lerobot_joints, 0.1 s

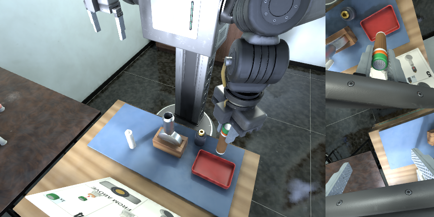R joints 128 20 -84 124 -84 40 -162, 370 -112 356, 0 0 -100, 0 100 0, 110. L joints 134 45 -131 114 -71 24 117, 473 360 244, 0 0 -100, 57 82 0, 25. Torso joints 690. Camera 761 380 623, -54 -40 -74, -55 83 -4
{"right_j1.pos": 128.1, "right_j2.pos": 20.0, "right_j3.pos": -84.2, "right_j4.pos": 124.1, "right_j5.pos": -83.6, "right_j6.pos": 40.0, "right_j7.pos": -161.7, "right_grip.pos": 100, "left_j1.pos": 134.1, "left_j2.pos": 44.9, "left_j3.pos": -131.3, "left_j4.pos": 113.7, "left_j5.pos": -71.1, "left_j6.pos": 24.3, "left_j7.pos": 116.7, "left_grip.pos": 22, "t1.pos": 690.0}

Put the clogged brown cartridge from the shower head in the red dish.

{"right_j1.pos": 128.1, "right_j2.pos": 20.0, "right_j3.pos": -84.2, "right_j4.pos": 124.1, "right_j5.pos": -83.6, "right_j6.pos": 39.9, "right_j7.pos": -161.7, "right_grip.pos": 100, "left_j1.pos": 127.0, "left_j2.pos": 46.3, "left_j3.pos": -131.7, "left_j4.pos": 115.2, "left_j5.pos": -67.6, "left_j6.pos": 16.8, "left_j7.pos": 118.0, "left_grip.pos": 0, "t1.pos": 690.1}
